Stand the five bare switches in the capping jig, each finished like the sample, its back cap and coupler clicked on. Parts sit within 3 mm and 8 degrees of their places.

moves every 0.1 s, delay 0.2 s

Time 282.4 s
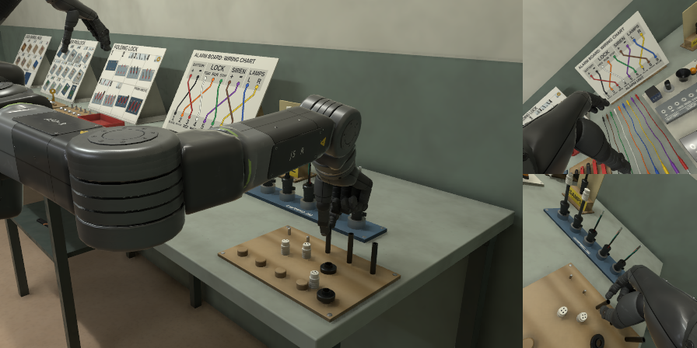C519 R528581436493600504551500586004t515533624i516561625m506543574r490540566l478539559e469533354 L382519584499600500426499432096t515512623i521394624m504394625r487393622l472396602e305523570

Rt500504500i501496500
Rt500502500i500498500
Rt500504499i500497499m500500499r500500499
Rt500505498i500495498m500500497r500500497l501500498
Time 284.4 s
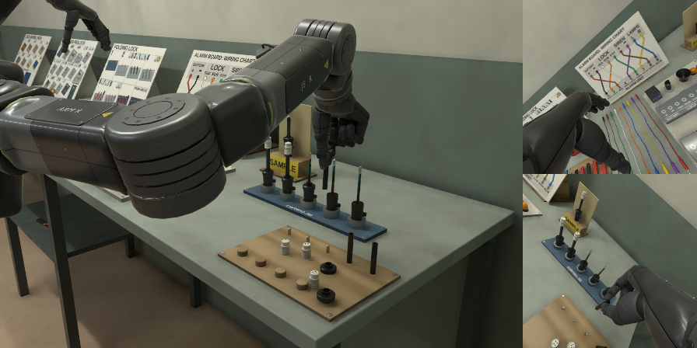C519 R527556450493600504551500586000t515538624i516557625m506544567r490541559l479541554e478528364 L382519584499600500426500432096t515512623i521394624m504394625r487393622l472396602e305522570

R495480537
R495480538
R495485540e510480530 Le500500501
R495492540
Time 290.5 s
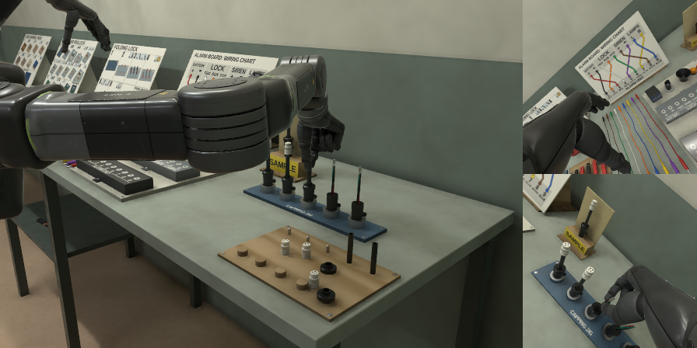C519 R524570484495599509551495586000t516539624i516556625m506544567r490541559l479541554e489526386 L382519584499600500426499432096t515512623i521394624m504394625r487393622l472396602e306523570

R499503499m500500501r500500501l500500501
R499502499t500503499m500500497r500501497l501501498
R499502499m500500497l501501498
Rm500500497r500501498l501501498
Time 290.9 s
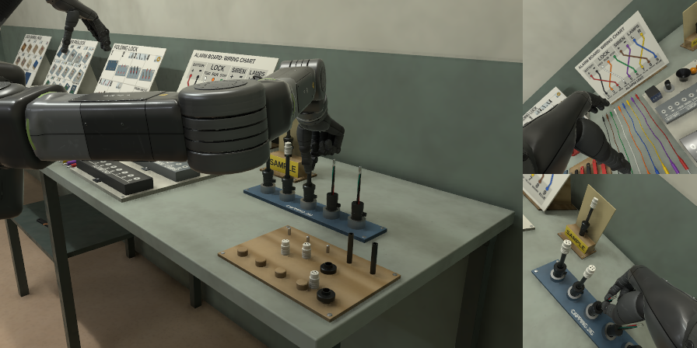C519 R524571485495599509551495586000t515541623i516556624m507544571r490541563l478540557e489527386 L382519584499600500426499432096t515512623i521394624m504394625r487393622l472396602e306523570

R500500500r500501498
Rl500500499
hold
hold
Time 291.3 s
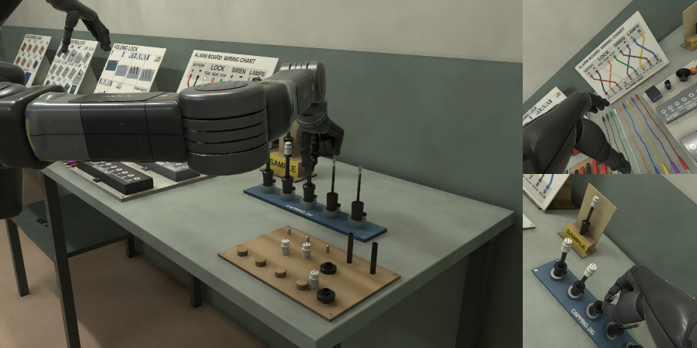C519 R524572485495599509551495586000t515541623i516555624m507544567r490542560l479541554e489527386 L382519584499600500426499432096t515512623i521394624m504394625r487393622l472396602e306523570

Rt500501500i500499500
Rt500501500i500500501
Rt500499500i500501500
Rt500498500i500502500
Rt500497500i500502499
R499499499t500497500i499503500
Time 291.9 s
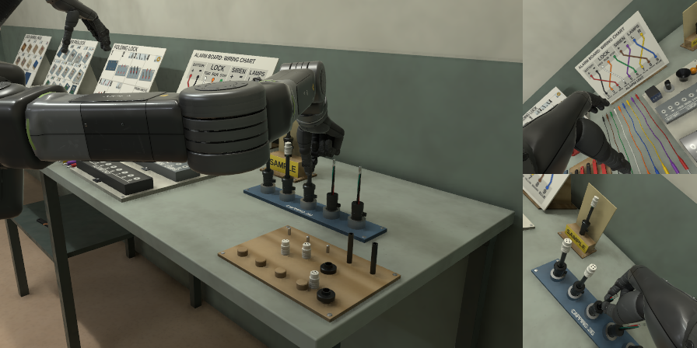C519 R524572485495599509551495586000t515541623i516556625m507544567r490542559l478541554e489527386 L382519584499600500426499432096t515512623i521394624m504394625r487393622l472396602e306523570

Rt500490500i499508500m500500502r500500502l500500502
Rt500490501i499508501m500501504r500498503l500499504
Rt500492501r500498504
Rt500496501i500503501m500501503r500498503l501499503
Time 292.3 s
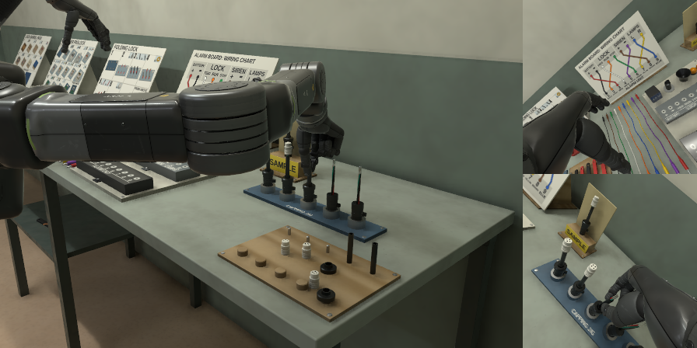C519 R524572485495599508551495586001t515536623i516559624m507544567r490542559l478541554e489527386 L382519584499600500426499432096t515512623i521394624m504394625r487393622l472396602e306523570

Rt500498500r500500502
Ri500501500m499500502r500500502
Rt500499500l500500501
Rm500500502r500500502
hold
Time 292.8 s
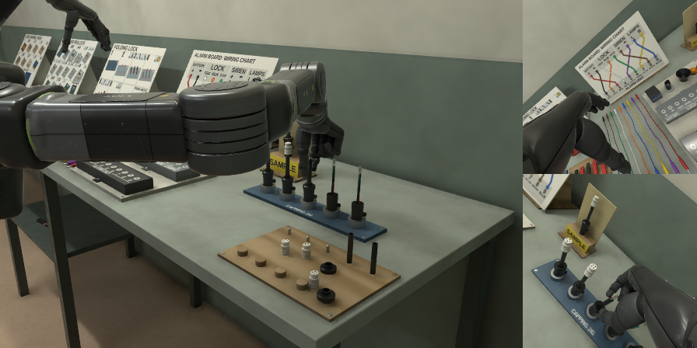C519 R524572485495599509551495586013t515527624i516566625m506545572r490540565l479539559e489527386 L382519584499600500426499432096t515512623i521394624m504394625r487393622l472396602e306523570

Rm500499501
Rm500499501
hold
R500498499
R499496499
R499492499
R500489499
R500489499
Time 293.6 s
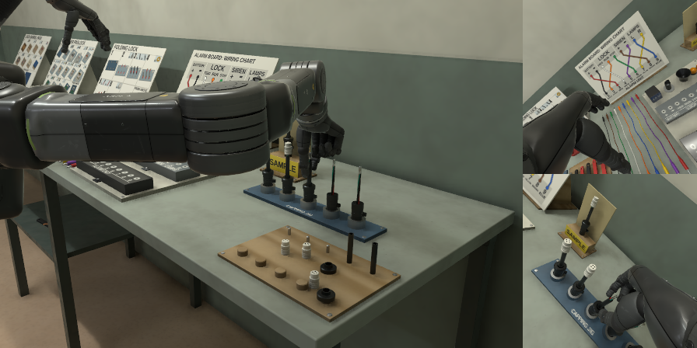C519 R524572484495599508551495586014t515527624i516567625m506544574r490540566l478539559e489527386 L382519584499600500426499432096t515512623i521394624m504394625r487393622l472396602e306523570

R499490499
R499492499
R499494499
R499496500
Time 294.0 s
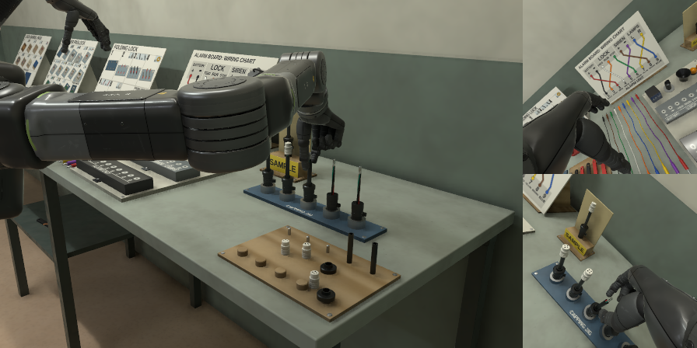C519 R524568484495599509551495586014t515527624i516567625m506544574r490540566l478539559e489526386 L382519584499600500426499432096t515512623i521394624m504394625r487393622l472396602e306523570

hold
hold
hold
R500490499
R499481498
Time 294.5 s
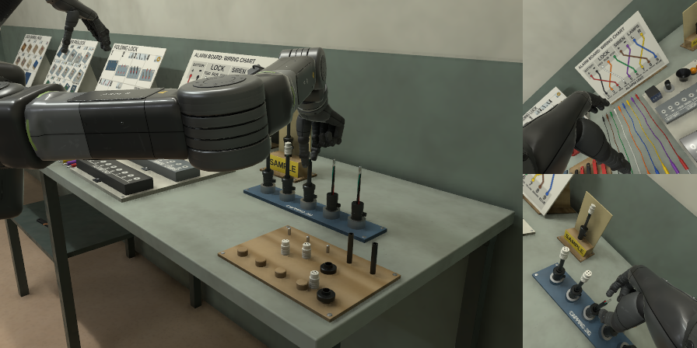C519 R524567484495599509551495586014t515527624i516567625m506544574r490540566l478539559e489526386 L382519584499600500426499432096t515512623i521394624m504394625r487393622l472396602e306523570

R495476489499500499500
R491479477498500498500
R488487466497500496500e489497472
R486496460496500496500
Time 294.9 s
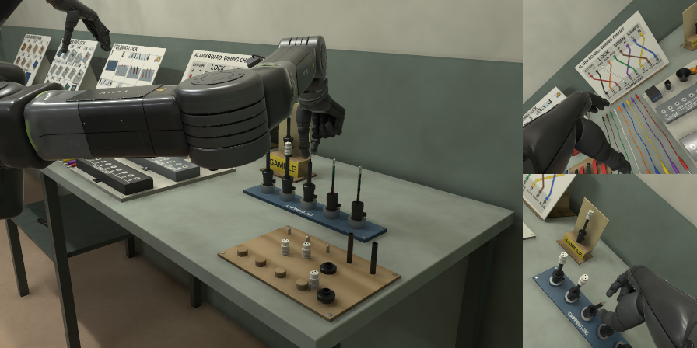C519 R524561483495600508551496586013t515527624i516567625m506544574r490540566l478539559e488525385 L382519584499600500426499432096t515512623i521394624m504394625r487393622l472396602e306523570

R486505458496500496500
R488510460496500496500
R489513460496500496500
R489514460496500496500
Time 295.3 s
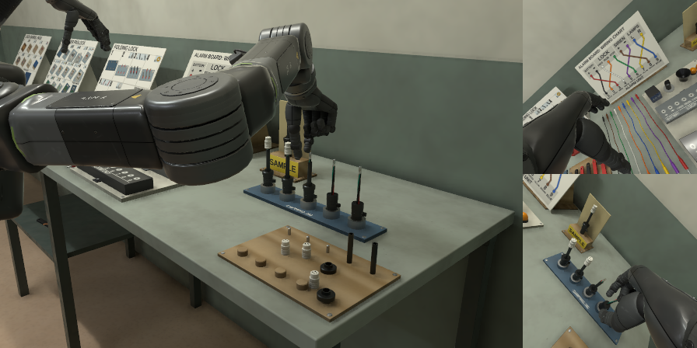C519 R519559468501600504551496586013t515527624i516567625m506544574r490540566l478539559e482525372 L382519584499600500426499432096t515512623i521394624m504394625r487393622l472396602e306523570

R487514460496500497500
R487513460496500496500
R487513460496500496500
R489515463496500497500
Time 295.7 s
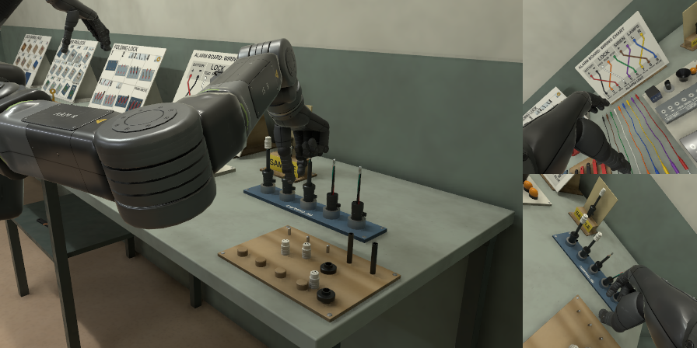C519 R514565451507600498551498586013t515527624i516567625m506544574r490540566l478539559e474531359 L382519584499600500426499432096t515512623i521394624m504394625r487393622l472396602e306523570

R492525473497500498500
R496535485
R498537494
R498532499
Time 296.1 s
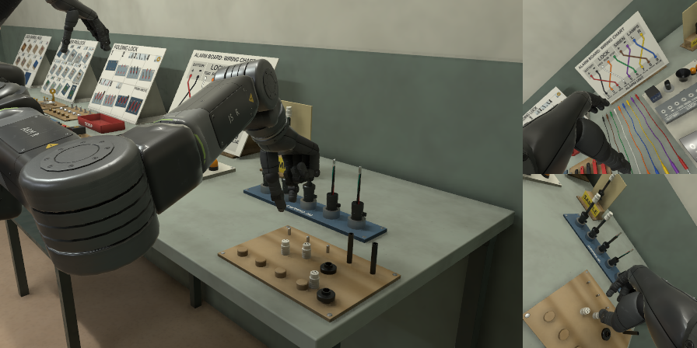C519 R510572436512599493551500586013t515527624i516567625m506544574r490540566l478539559e462536348 L382519584499600500426500432096t515512623i521394624m504394625r487393622l472396602e306523570

R498524501
R499515501
R500507501
R500502500
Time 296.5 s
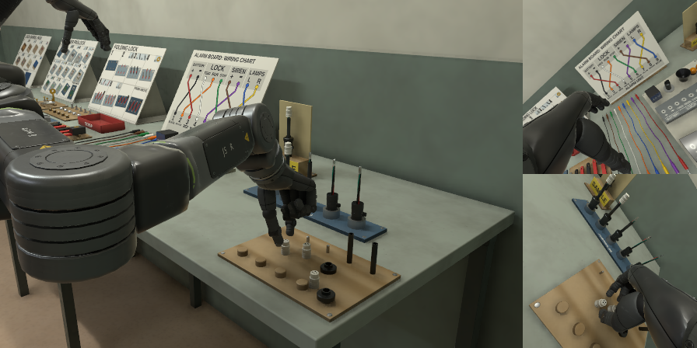C519 R509586435512599493551500586013t515527624i516567625m506544574r490540566l478539559e460536346 L382519584499600500426500432096t515512623i521394624m504394625r487393622l472396602e306523570

hold
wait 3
R500499501
hold
hold
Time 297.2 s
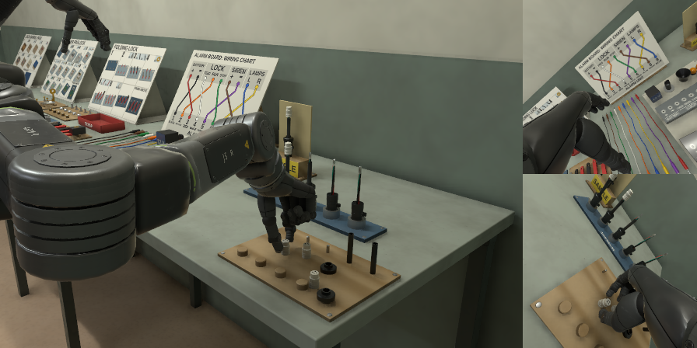C519 R509588435512599493551500586013t515527624i516567625m506544574r490540566l478539559e460536346 L382519584499600500426500432096t515512623i521394624m504394625r487393622l472396602e306523570

hold
R500500500
R501501500
hold
hold
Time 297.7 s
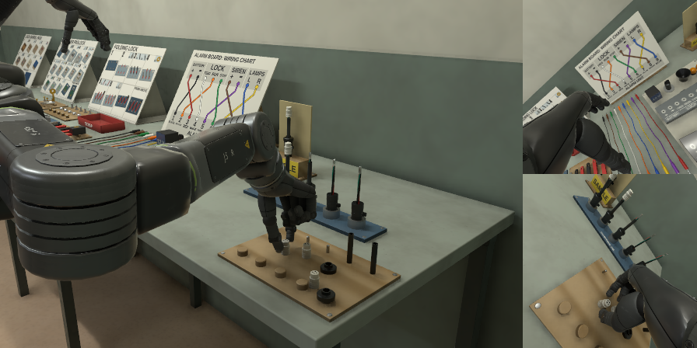C519 R509588436512599493551500586013t515527624i516567625m506544574r490540566l478539559e461536347 L382519584499600500426500432096t515512623i521394624m504394625r487393622l472396602e306523570

hold
Rt500505500i500496500
hold
Rt500505500i500496500
Rt500505500i500495500
Rt500504500
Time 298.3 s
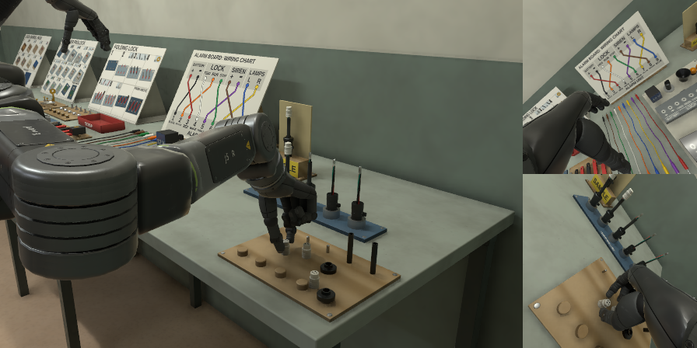C519 R510588436512599493551500586009t515530624i516564625m506544574r490540566l478539559e461536347 L382519584499600500426500432096t515512623i521394624m504394625r487393622l472396602e306523570

Rt500504500i500495500
Rt500502499i500498499
Rt500506498i501494498m500500499r500501499l500500499
Rt501510496i502490496m500500497r500500497l501500497
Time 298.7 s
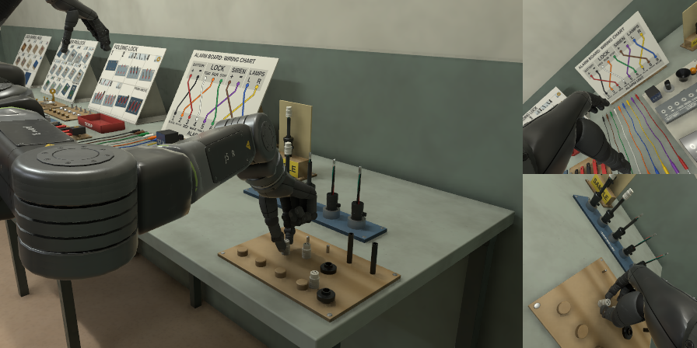C519 R510588436512599493551500586003t515534625i515560626m506544574r490540566l478539559e461536347 L382519584499600500426500432096t515512623i521394624m504394625r487393622l472396602e306523570

Rt501510497
Rm500500497r500500497l501501497
Rm500500497r500500497l501500498
Rm500500497r500500497l500500498
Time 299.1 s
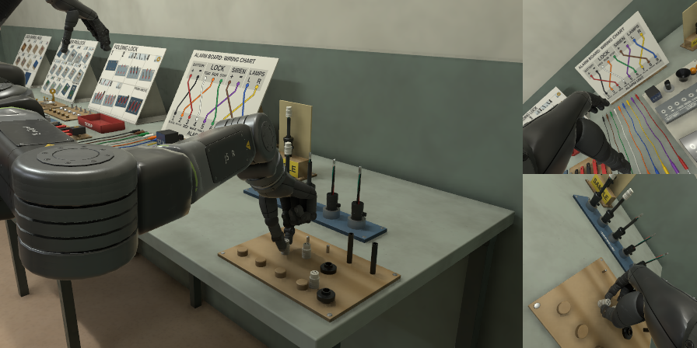C519 R510588436512599493551500586002t515535624i516559625m506544572r490540564l479539557e461536347 L382519584499600500426500432096t515512623i521394624m504394625r487393622l472396602e306523570

Rm500500497r500500497l500500498
hold
R499498500m500500497r500501497l500501498
R499490499e499504499
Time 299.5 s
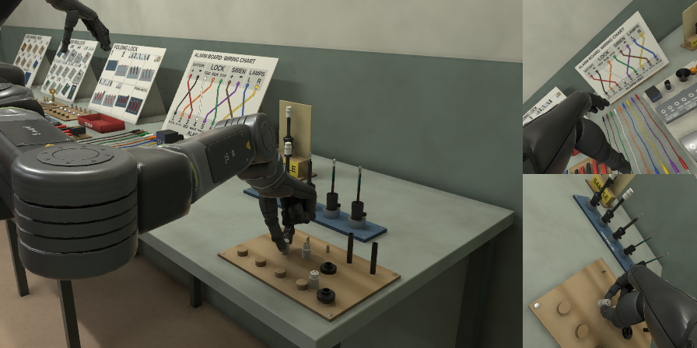C519 R510588436512599493551500586002t515535624i516559625m507544568r490540560l479540554e461536347 L382519584499600500426500432096t515512623i521394624m504394625r487393622l472396602e306523570

R500481500m500500497l500501498 Le498498499
R500469500t502510497m500500497r500501499e501502501
R500461502 Le498497499
R501461509e512499509
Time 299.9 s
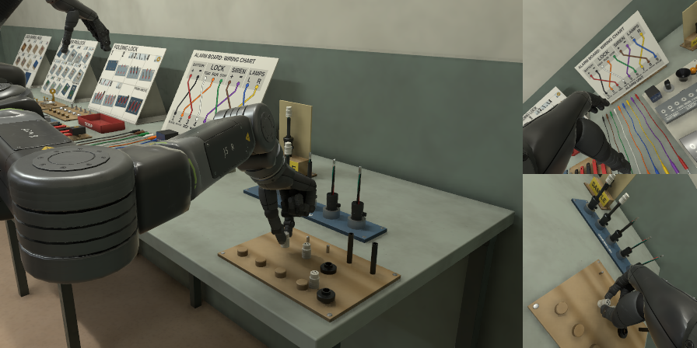C519 R510583436512599493551500586002t515535624i516559625m507544565r490541557l478541552e460536347 L382519584499600500426500432096t515512623i521394624m504394625r487393622l472396602e306523570

R504462519i501492498m500501499r499501499l500501499
R507471527
R510474534
R510477538
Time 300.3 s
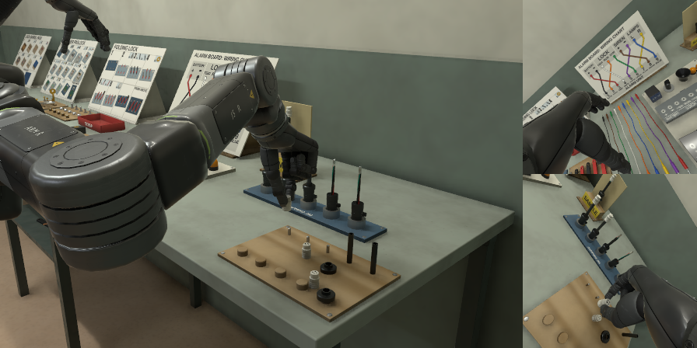C519 R511568440512599493551500586002t515535624i516559625m507545563r490542556l478542551e465535350 L382519584499600500426499432096t515512623i521394624m504394625r487393622l472396602e306523570

R509478538
R510479538e524481534
R511479538
R511480538
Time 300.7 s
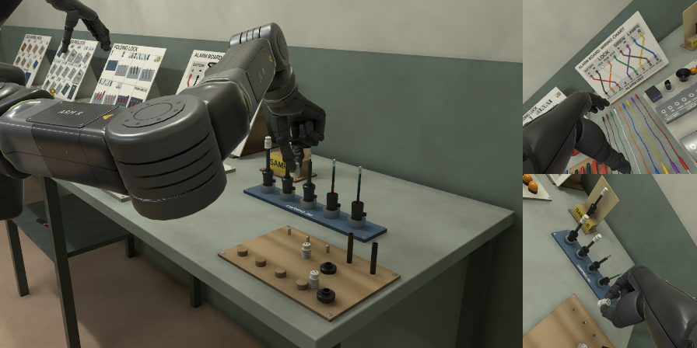C519 R515559456511599493551501586002t516535624i516559625m507545562r490542556l478542551e477529363 L382519584499600500426499432096t515512623i521394624m504394625r487393622l472396602e306523570

R510483537
R511486539e515486537
R510492539
R507500534
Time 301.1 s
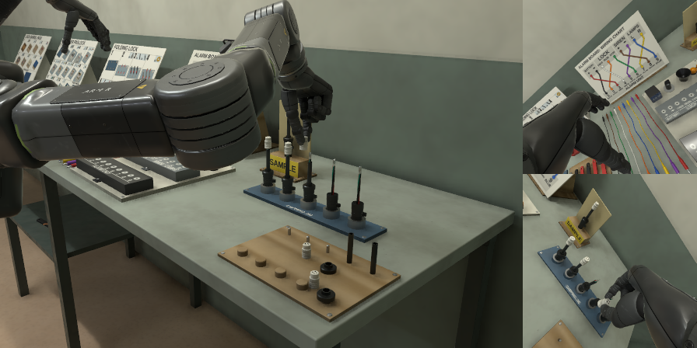C519 R520551472511599493551501586002t516535624i516559625m507545562r490542556l478542551e485522378 L382520584499600500426499432096t515512623i521394624m504394625r487393622l472396602e305523570

R505508525
R503512513
R501512504t501509498i501490497r500501500
R500508499
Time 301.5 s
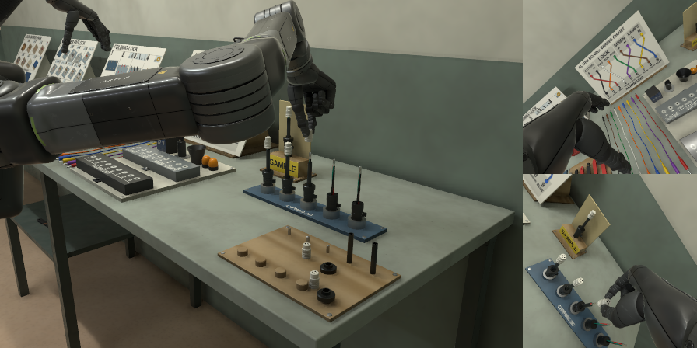C519 R523553485511599492551501586002t516535624i516560625m507545562r490542556l478542551e489519391 L382519584499600500426499432096t515512623i521394624m504394625r487393622l472396602e306523570

hold
hold
hold
hold
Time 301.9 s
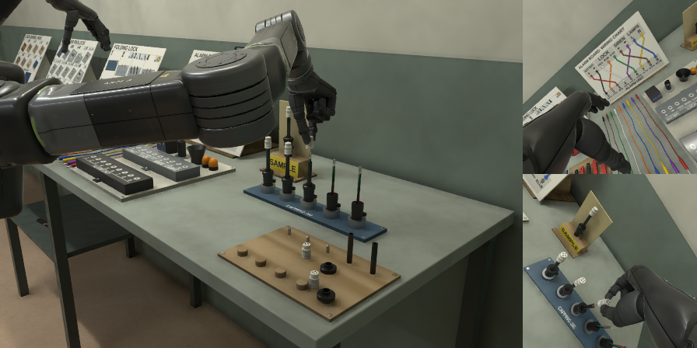C519 R524556485512599493551500586002t515535624i516559625m507545562r490543556l478542551e490520392 L382519584499600500426500432096t515512623i521394624m504394625r487393622l472396602e306523570

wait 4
R500501499
R501502498501500499500
R501504498
R500504499
R500504499
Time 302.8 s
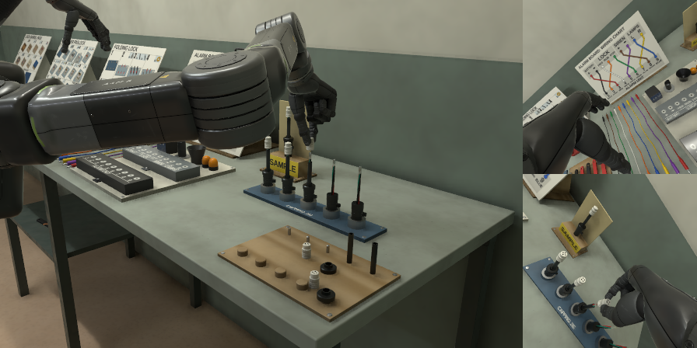C519 R524556485512599493551499586002t515535624i516559625m507545562r490543556l478542551e490521392 L382519584499600500426499432096t515512623i521394624m504394625r487393622l472396602e306523570

R500504499
R500504499
R500504499e500498500
R499504499
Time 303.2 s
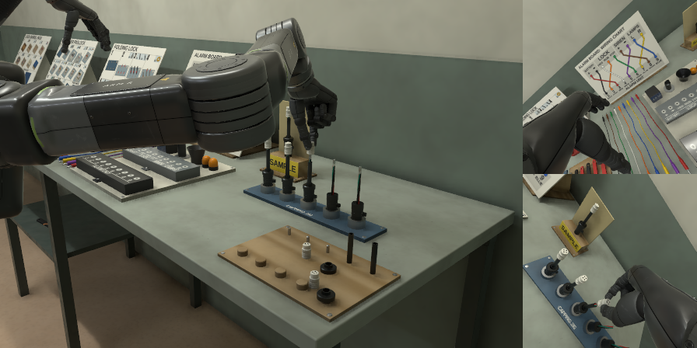C519 R524559485512599493551499586002t515535624i516559625m507545562r490543556l478542551e490522391 L382519584499600500426499432096t515512623i521394624m504394625r487393622l472396602e306523570

R499503499
R499502499
R500502499
R500501499
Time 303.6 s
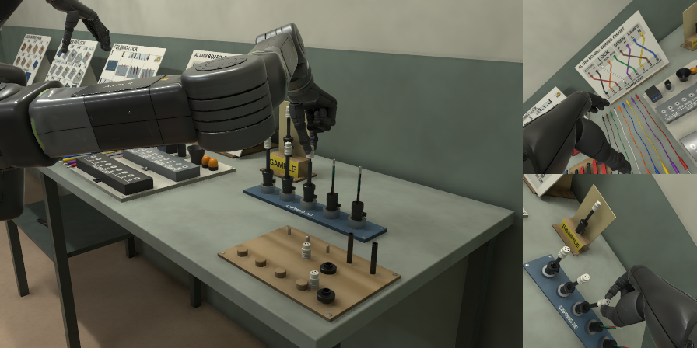C519 R524561485512599494551499586002t515535624i516559625m507545562r490543556l478542551e490521391 L382519584499600500426499432096t515512623i521394624m504394625r487393622l472396602e306523570

hold
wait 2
Rt501512495i502487495
Rt501513495
Rt501514495i503485495
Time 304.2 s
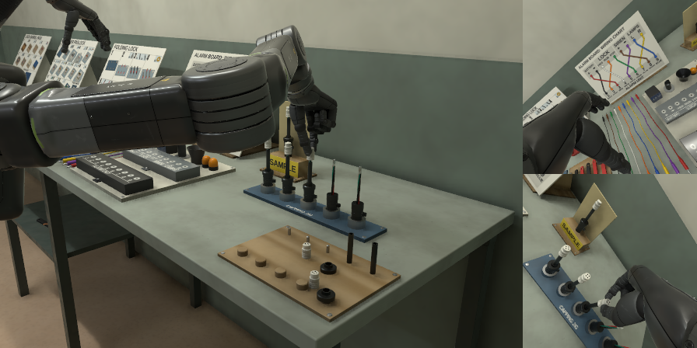C519 R524561485512599493551499586002t515535624i516559625m507545562r490543556l478542551e490522391 L382519584499600500426499432096t515512623i521394624m504394625r487393622l472396602e306523570

R500500500
R500501500
R500502499
R499502499
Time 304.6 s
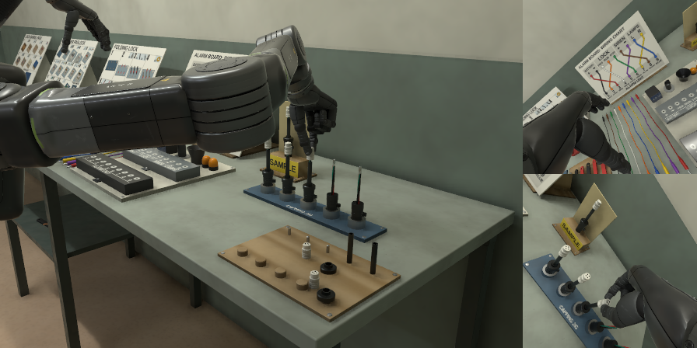C519 R524561485512599494551499586002t515535624i517559625m507545562r490543556l478542551e490522391 L382519584499600500426499432096t515512623i521394624m504394625r487393622l472396602e306523570

R499503499
hold
R500503499
R500503499
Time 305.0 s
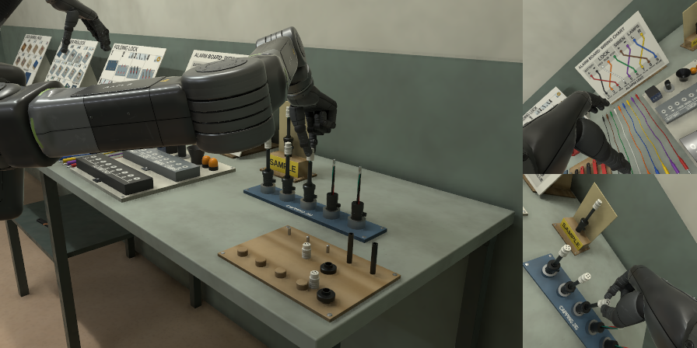C519 R524562485513599494551499586002t515535624i517558626m507545562r490543556l478542551e490522391 L382519584499600500426500432096t515512623i521394624m504394625r487393622l472396602e306523570

R500503499
hold
Rt503514496i501486495
hold
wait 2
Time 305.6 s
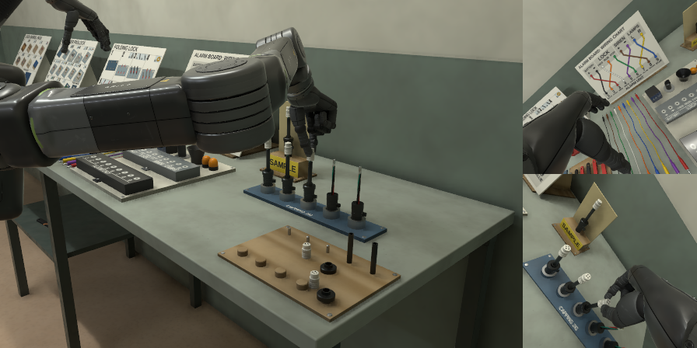C519 R525562485513599494551499586002t515535624i517558625m507545562r490543556l478542551e490522391 L382519584499600500426499432096t515512623i521394624m504394625r487393622l472396602e306523570

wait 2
R500501499
R500499499
R500498499
R500497498
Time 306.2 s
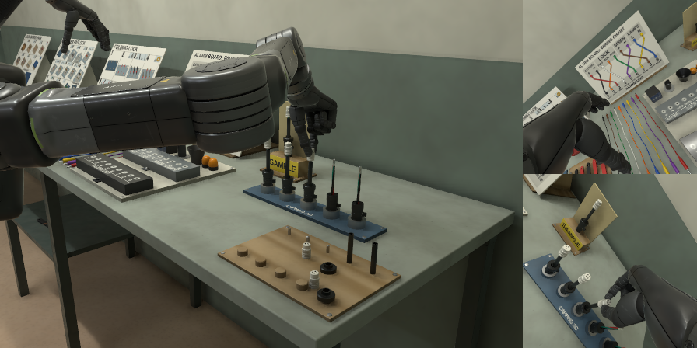C519 R525562485513599494551499586002t515535624i516558625m507545562r490543556l478542551e490522391 L382519584499600500426499432096t515512623i521394624m504394625r487393622l472396602e306523570

R499496498
R499496499
R499497499
hold
